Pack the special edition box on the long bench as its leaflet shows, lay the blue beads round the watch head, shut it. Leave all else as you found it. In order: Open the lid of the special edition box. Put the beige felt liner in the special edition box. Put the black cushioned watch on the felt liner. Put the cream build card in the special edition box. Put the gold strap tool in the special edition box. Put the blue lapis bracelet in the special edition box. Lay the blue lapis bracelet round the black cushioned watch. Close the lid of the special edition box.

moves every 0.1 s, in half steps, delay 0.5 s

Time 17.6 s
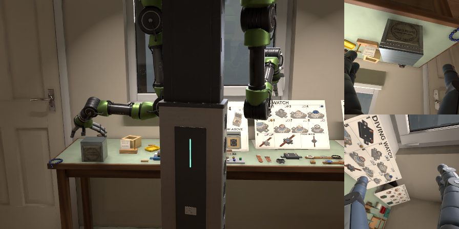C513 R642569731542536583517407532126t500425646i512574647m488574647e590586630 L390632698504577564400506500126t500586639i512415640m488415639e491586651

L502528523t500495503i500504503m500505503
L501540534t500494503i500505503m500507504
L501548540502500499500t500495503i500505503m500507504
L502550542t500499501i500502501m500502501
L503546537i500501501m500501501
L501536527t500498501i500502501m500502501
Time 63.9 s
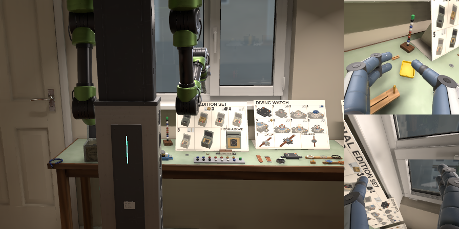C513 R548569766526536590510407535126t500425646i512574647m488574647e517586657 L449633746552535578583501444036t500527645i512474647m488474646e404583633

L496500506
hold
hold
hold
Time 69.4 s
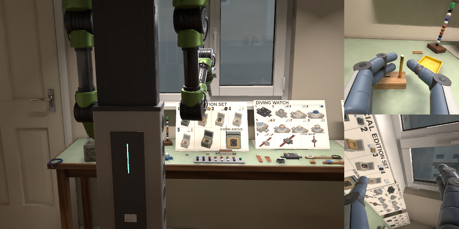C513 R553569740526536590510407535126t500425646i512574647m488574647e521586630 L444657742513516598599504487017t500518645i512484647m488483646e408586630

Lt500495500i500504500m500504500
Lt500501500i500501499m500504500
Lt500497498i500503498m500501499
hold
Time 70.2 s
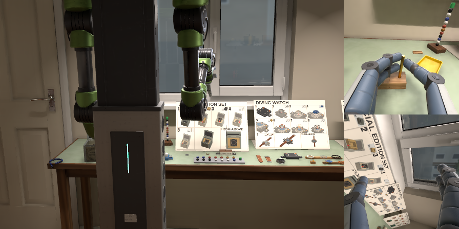C513 R553569740526536590510407535126t500425646i512574647m488574647e521586630 L445657742513516598599504487003t500512646i512493648m488490647e408586630

L499482498
L499464498
L496448501
L487434507
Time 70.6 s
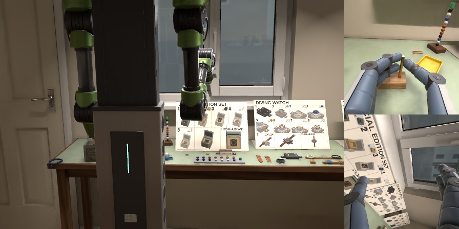C513 R553569740526536590510407535126t500425646i512574647m488574647e521586630 L445657742513516598599504487002t500511645i512493647m488490646e408586630

L473408514
L460380520
L440360517
L421356511
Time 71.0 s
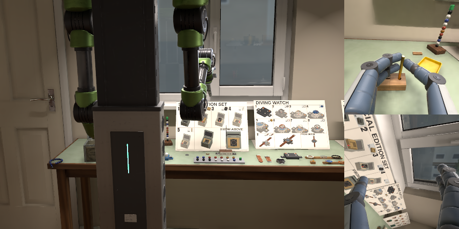C513 R553569740526536590510407535126t500425646i512574647m488574647e521586630 L444654742513516598599504487002t500511645i512493647m488490646e408586628

L397364498
L380376485
L367392473501500497500
L359410461
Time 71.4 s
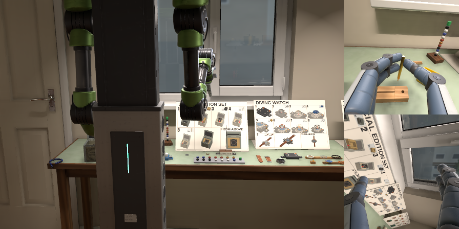C513 R553569740526536590510407535126t500425646i512574647m488574647e521586630 L441641744513516598599504486002t500511645i512493647m488490646e407586619

L354450441501500496500
L356496423
L378540412501498496500
L404568409501498496500
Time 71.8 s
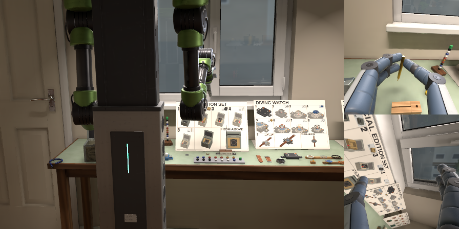C513 R553569740526536590510407534126t500425646i512574647m488574647e521586630 L426618745513516598599504486002t500511645i512493647m488490646e411584611

L434586409
L454592412
L471592419
L479586429
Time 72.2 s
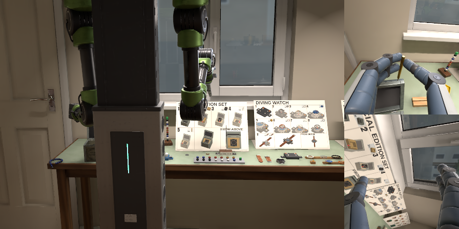C513 R553569740526536590510407535126t500425646i512574647m488574647e521586630 L402608737514516598599502486002t500511645i512493647m488490646e420584612

L485576446
L487564464
L491550480
L494538489
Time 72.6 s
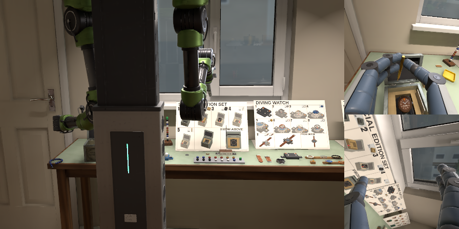C513 R552569740526536590510407535126t500425646i512574647m488574647e521586630 L388620722514516598599501486002t500511645i512493647m488490646e425584617

L496524495
Lm500503499
hold
hold
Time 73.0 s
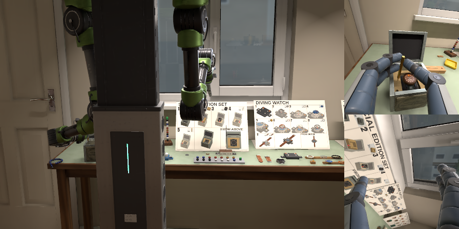C513 R553569740526536590510407535126t500425646i512574647m488574647e521586630 L386632713513516598599500486002t500511645i512493647m488490646e425584621

hold
L500500500497500497500
L497500499495500493500
L497502499494500489500
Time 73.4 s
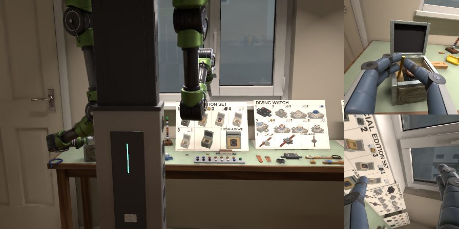C513 R552569740526536590510407535126t500425646i512574647m488574647e521586630 L384639711513516598599500486002t500511645i512493647m488490646e423585623

L497504499494500489500
L497506499495500491500
L497506499
L497506499
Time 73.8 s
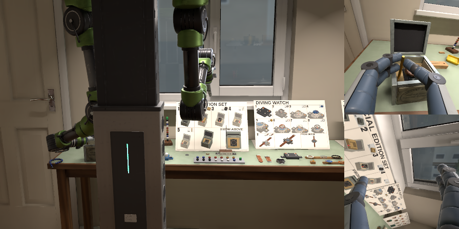C513 R553569740526536590510407535126t500425646i512574647m488574647e521586630 L384639711514516598599499486002t500511645i512493647m488490646e423585623

L499508498
L499508498
L499508498
Lt500499500i500501500m500501500
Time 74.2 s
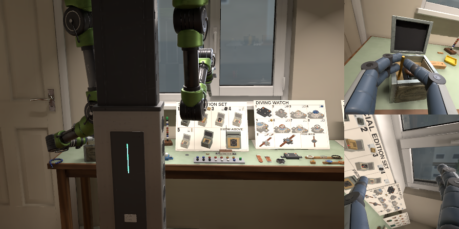C513 R552569740526536590510407535126t500425646i512574647m488574647e521586630 L384640711515519597599494486002t500511645i512493647m488490646e422585624

L499502498t500499500i500501500m500501500
Lt500502500i500499500m500498500
Lt500503500i500497500m500497500
Lt500504500i500496500m500496500
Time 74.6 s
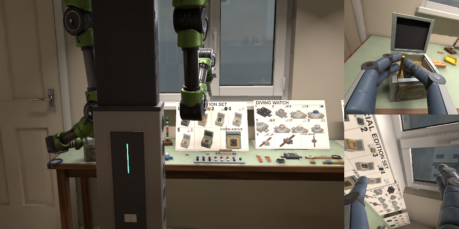C513 R553569740526536590510407535126t500425646i512574647m488574647e521586630 L384641711515519597599493486002t500511645i512493647m488490646e421585624

Li500494500
hold
hold
hold
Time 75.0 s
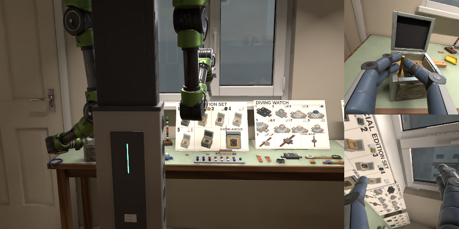C513 R552569740526536590510407535126t500425646i512574647m488574647e521586630 L384642711515519597599493486004t500512646i512492647m488489646e421585624

hold
L495484498498508501500t500508500i500492499m500492500
L486470496492516503500t500514500i500486499m500486500
L469464496480524516500t500512500m500488500
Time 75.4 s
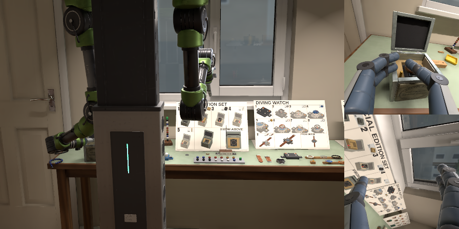C513 R553569740526536590510407535126t500425646i512574647m488574647e521586630 L384642711515519597599493486011t500515646i512487647m488486646e421585624

L454470497468528530500i500492500
L444480498465528551500
L444490498466528567500
L453502500473534575500
L462510501479544578500
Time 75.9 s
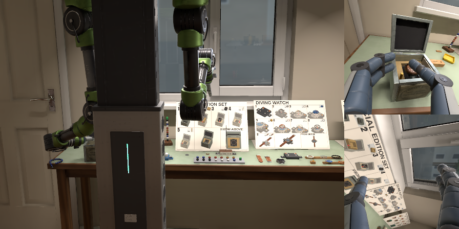C513 R553569740526536590510407535126t500425646i512574647m488574647e521586630 L383639711519522596598494481030t500525646i512477646m488477647e420585625

L471514502482552576500
L475514502485560573500
L480514503485566567500
L484512502486570562500
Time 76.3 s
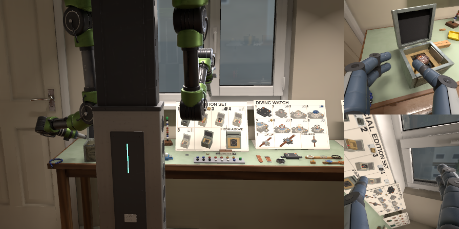C513 R552569740526536590510407535126t500425646i512574647m488574647e521586630 L374637711524546586592517465039t500529646i512472646m488472647e416586627

L488510502485572558500
L490508501483574555500
L492504501480576552500
L494502502477578548500
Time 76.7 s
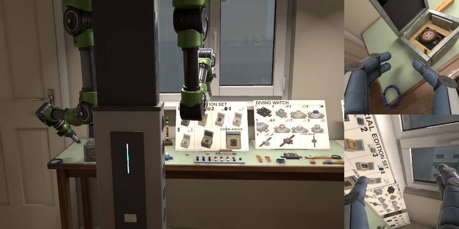C513 R552569740526536590510407535126t500425646i512574647m488574647e521586630 L370640711524564573563547438039t500529646i512472646m488472647e413586628

L497500503473578543500
L499500504468578541500
L499498504465578538500
L497498503459578535500
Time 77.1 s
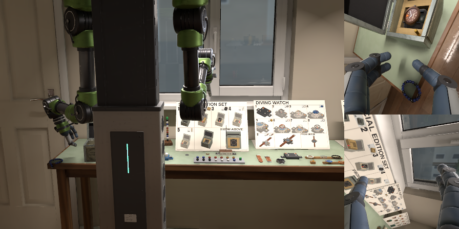C513 R552569740526536590510407535126t500425646i512574647m488574647e521586630 L368642711527578556514554417039t500529646i512472646m488472647e409586631

L484498503453574529500
L469500502450570526500
L447502500464570523500
L431506497486570522500
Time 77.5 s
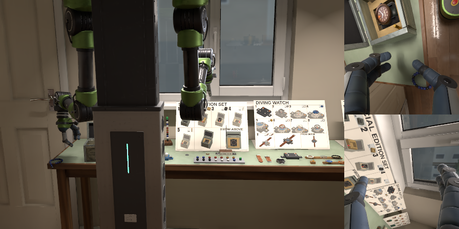C513 R552569740526536590510407535126t500425646i512574647m488574647e521586630 L367643711525592530463538415039t500529646i512472646m488472647e405586636

L421508494506568517500
L423506493518560515500
L438504492520546510500
L458502494517532507500
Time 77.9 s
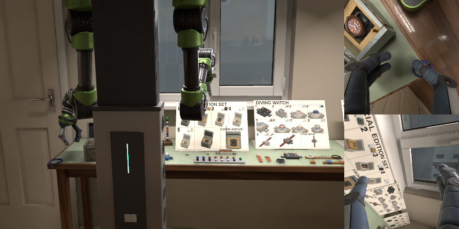C513 R552569740526536590510407535126t500425646i512574647m488574647e521586630 L363643711514599495425508434039t500529646i512472646m488472647e403585645

L478502497
hold
L497500499503502501500
hold
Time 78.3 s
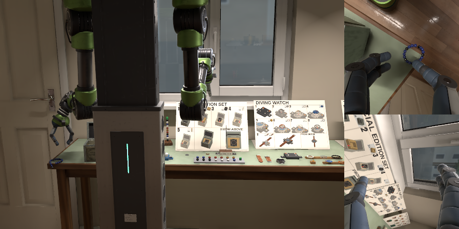C513 R552569740526536590510407535126t500425646i512574647m488574647e521586630 L351645711503600493406500466039t500529646i512472646m488472647e403585643

hold
hold
hold
Lt500502501i500497501m500497501
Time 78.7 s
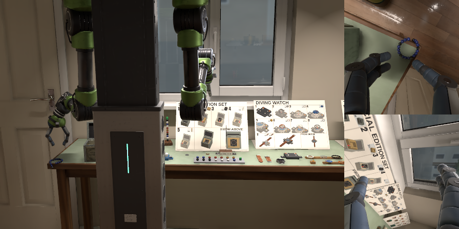C513 R552569740526536590510407535126t500425646i512574647m488574647e521586630 L346645711501600499403500476039t500529646i512472646m488472647e404586640

Lt500513503i500487503m500486503
Lt500527503i500475503m500475503
Lt500536500i500463500m500463500
Lt500532497i500466497m500466497
Lt500521496
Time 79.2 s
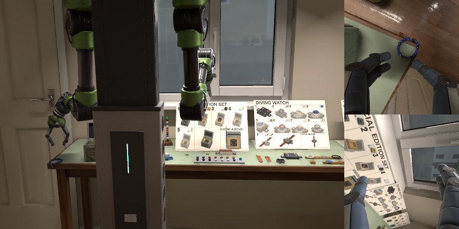C513 R552569740526536590510407535126t500425646i512574647m488574647e521586630 L346645711500600499403500476039t500529646i512472646m488472647e404586639

hold
Lm500497499
hold
L501508497501500497500t500491500i500508500m500508500
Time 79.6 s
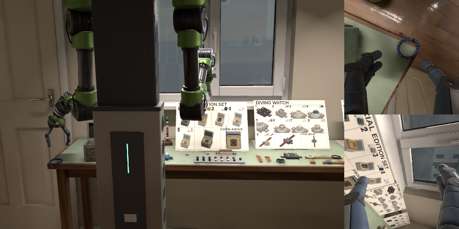C513 R552569740526536590510407535126t500425646i512574647m488574647e521586630 L346645711500600499403500476089t500554649i512448650m488448650e404586639

L504524499502500495500t500488500i500512500m500512500
L506544500504502492500t500489500i500511500m500511500
L507562502503502490500t500489499i500511499m500510499
L509572501505500490500t500489500i500511500m500510500
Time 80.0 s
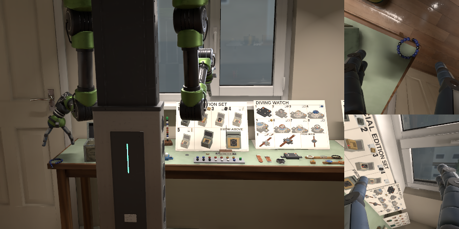C513 R552569740526536590510407535126t500425646i512574647m488574647e521586630 L346645711500600499403500476126t500575645i512427647m488426647e404586639

L507572502505500490500t500488500i500511500m500511500
L507562502503500490500t500488500i500512500m500511500
L505544502504500492500t500488496i500512496m500511498
L504526501t500488490i500512491m500511493
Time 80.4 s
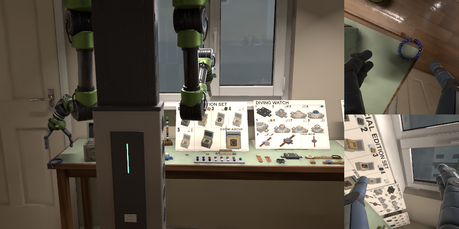C513 R552569740526536590510407535126t500425646i512574647m488574647e521586630 L347650711503600500403503477106t500562646i512439647m488439647e404586639

L502512499t500487485i500513485m500512487
L501504497t500489488i500511488m500512486
Lt500489493i500510493m500511491
Lt500490498i500510498m500510496
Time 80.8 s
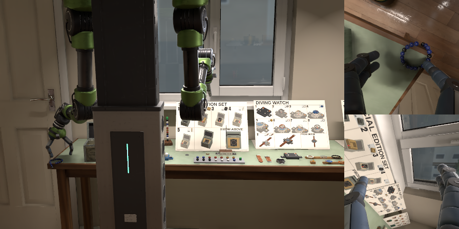C513 R552569740526536590510407535126t500425646i512574647m488574647e521586630 L348662711509600502403509477078t500548645i512453647m488452647e403586641

Lt500489499i500511499m500509499
Lt500494499i500506499m500506499
Lt500495500i500505500m500506500
Lt500499500i500501500m500501500
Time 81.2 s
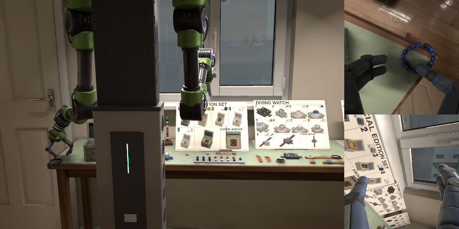C513 R552569740526536590510407535126t500425646i512574647m488574647e521586630 L349664712511599503403511477048t500533632i512468633m488466635e402586642

L500504500t500497499i500502499m500502499
L502514499t500499500i500501500m500501500
L502524499t500497499i500502499m500502499
L502530499t500500501i500501500m500501500
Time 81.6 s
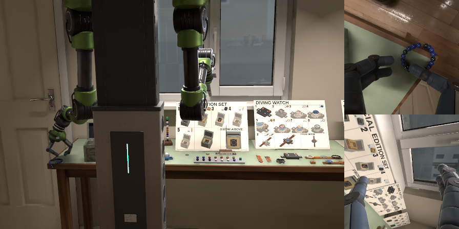C513 R552569740526536590510407535126t500425646i512574647m488574647e521586630 L349664712511599503403511477025t500521629i512479631m488477631e402586642

L500530500m500502500
L500528500498500501500
L500522500
hold
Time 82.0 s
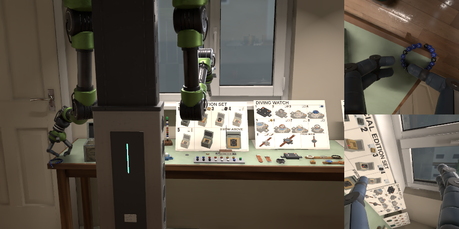C513 R552569740526536590510407535126t500425646i512574647m488574647e521586630 L349666712511599503403511477021t500519629i512481630m488480631e402586642

hold
L501502497
Lt500495499i500504500m500505500
Lt500495500
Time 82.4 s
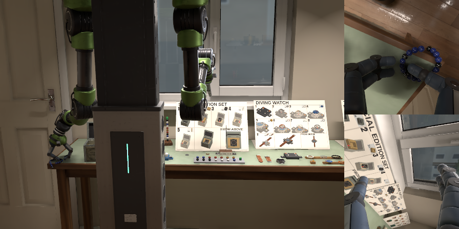C513 R552569740526536590510407535126t500425646i512574647m488574647e521586630 L349671712511599502403511477020t500519630i512482630m488482630e401585644

Lt500495500i500504500m500505500
Lt500496500i500504500m500505500
Lt500495500i500504500m500505500
Li500504500m500505500
Lt500496500i500504500m500505500
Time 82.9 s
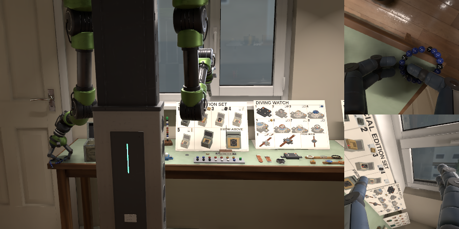C513 R552569740526536590510407535126t500425646i512574647m488574647e521586630 L349672712510599502403510477015t500516629i512484630m488484631e401585645

Lt500501500i500502500m500500499
Lt500499499m500502499
Lt500496497i500502498m500503497
Lt500494497i500503498m500504498
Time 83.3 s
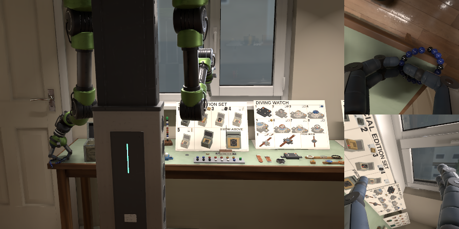C513 R552569740526536590510407535126t500425646i512574647m488574647e521586630 L349672712510599502403510477004t500511629i512488630m488490631e401585645

hold
Lm500505497
Li500504498
Lt500497499
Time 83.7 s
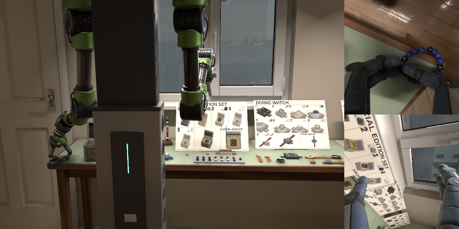C513 R552569740526536590510407535126t500425646i512574647m488574647e521586630 L349672712510599502403511477003t500510629i512490631m488490631e401585645

hold
hold
L499498498
L499494498
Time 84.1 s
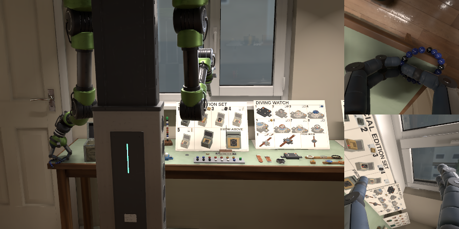C513 R552569740526536590510407535126t500425646i512574647m488574647e521586630 L349672712510599502403511477001t500508628i512490630m488490631e401585645

L500488500
L503482503
L505476509
L509470514
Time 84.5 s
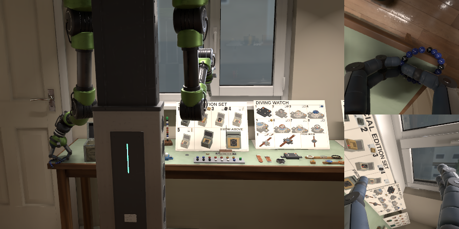C513 R552569740526536590510407535126t500425646i512574647m488574647e521586630 L349672712510599502403511477001t500508628i512490631m488490631e401585645

L510464518
L516464520
L516464522
L516470520
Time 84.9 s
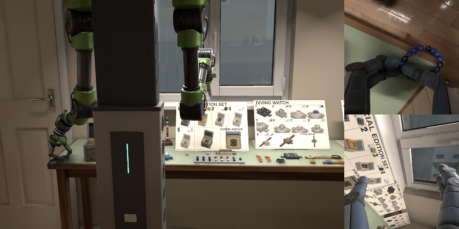C513 R552569740526536590510407535126t500425646i512574647m488574647e521586630 L349671712510599502403511477001t500508628i512490631m488490631e401585644

L513476519
L508484512
L505488509
hold
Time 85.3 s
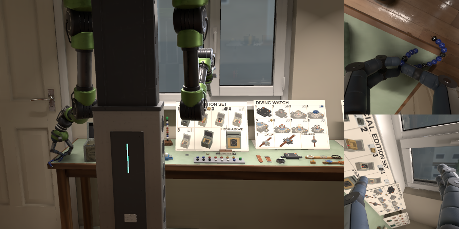C513 R552569740526536590510407535126t500425646i512574647m488574647e521586630 L350665715510599502403510477001t500508628i512490631m488491631e401585645

hold
hold
hold
hold
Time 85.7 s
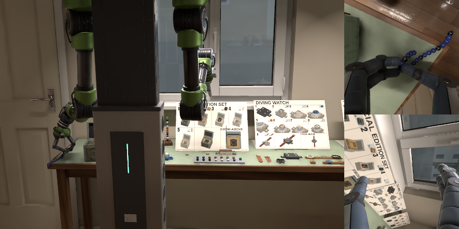C513 R552569740526536590510407535126t500425646i512574647m488574647e521586630 L353661718510599502403510477001t500508628i512490631m488491631e401585646

R501498497 L501496497
R501488497e501488502 L501488497e500490500
R501472497e501474502 L501472497e500474500
R499454498e501458504 L501454497e500458500
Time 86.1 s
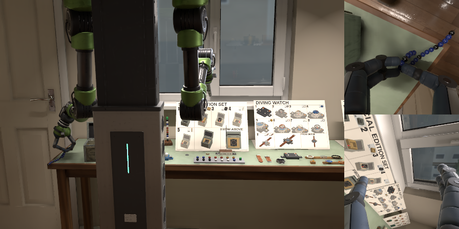C513 R552569740526536590510407535126t500425646i512574647m488574647e521586630 L353661719510599502403510477001t500508628i512490631m488491631e401585646

R499438498e503448508 L501438497t500498500i500505497e500450500
R499436498e503444508 L501436497e500446500
R501438497e502444506 L500438500e500444500
R501442497e501444504 L500442500e499446503
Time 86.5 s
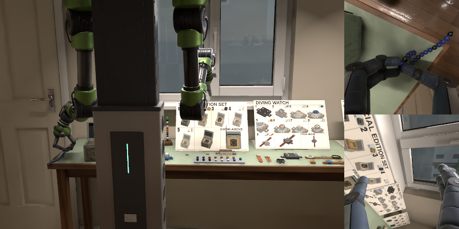C513 R552569740526536590510407535126t500425646i512574647m488574647e521586630 L353660719510599502403511477001t500508628i512490631m488491631e401585646

R501444497e501446502 L500444500t500496497i500502499m500503499e499446503
R501446497e501446502 L499446498t500496497i500501500m500502500e498446501
R501516497e494484477 L501516497i500501501e496480508
Re496518489 Le498516505
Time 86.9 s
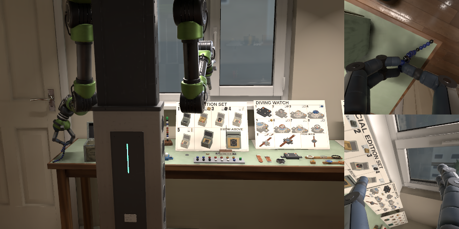C513 R552559740526536590510407535126t500425646i512574647m488574647e521578631 L353650719510599502403511477000t500508629i512491630m488492630e401577646

Re503544508 L501534497m500502500e502546499
Lt500497499i500501500
hold
L503502497500508500500t500499499i500499500m500501500
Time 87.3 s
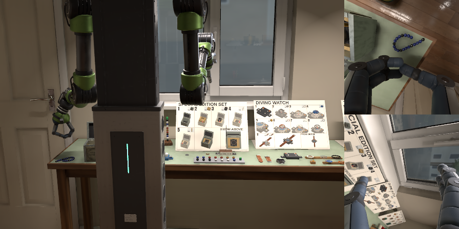C513 R552550740526536590510407534126t500425646i512574647m488574647e521569632 L353641719510599502403510477000t500505627i512494628m488495628e401568646

L507514491500520500500t500505501i500495501m500495501
L514528486500540500500t500512502i500489502m500488502
L522544484500560500500t500514502i500489502m500487502
L526554484502576499500t500510501i500492501
